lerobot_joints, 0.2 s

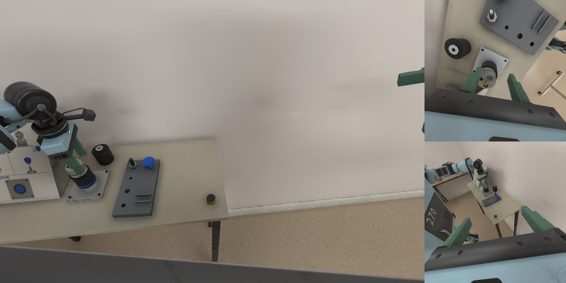R joints 62 87 -34 116 -35 62 -52, 365 -284 434, 24 88 -41, 97 -24 4, 110. L joints 68 67 -63 100 -100 90 -38, 430 417 146, 1 -3 -100, -92 -38 0, 57. Torso joints 515. Base. Head 4 46. Camera 96 6 601, 69 5 -72, 7 -100 0
{"right_j1.pos": 61.9, "right_j2.pos": 87.2, "right_j3.pos": -33.7, "right_j4.pos": 116.1, "right_j5.pos": -34.7, "right_j6.pos": 61.8, "right_j7.pos": -52.4, "right_grip.pos": 100, "left_j1.pos": 68.4, "left_j2.pos": 67.2, "left_j3.pos": -62.8, "left_j4.pos": 99.5, "left_j5.pos": -99.8, "left_j6.pos": 90.2, "left_j7.pos": -37.9, "left_grip.pos": 52, "t1.pos": 514.7, "forward.pos": 0.0, "left.pos": 0.0, "turn_left.pos": 0.0, "pan.pos": 4.0, "tilt.pos": 46.0}

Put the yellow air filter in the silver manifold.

{"right_j1.pos": 61.9, "right_j2.pos": 87.2, "right_j3.pos": -33.7, "right_j4.pos": 116.1, "right_j5.pos": -34.7, "right_j6.pos": 61.8, "right_j7.pos": -52.4, "right_grip.pos": 100, "left_j1.pos": 67.3, "left_j2.pos": 64.7, "left_j3.pos": -62.1, "left_j4.pos": 105.2, "left_j5.pos": -100.0, "left_j6.pos": 88.8, "left_j7.pos": -26.6, "left_grip.pos": 52, "t1.pos": 514.7, "forward.pos": -0.2, "left.pos": 0.2, "turn_left.pos": 0.0, "pan.pos": 4.0, "tilt.pos": 46.0}
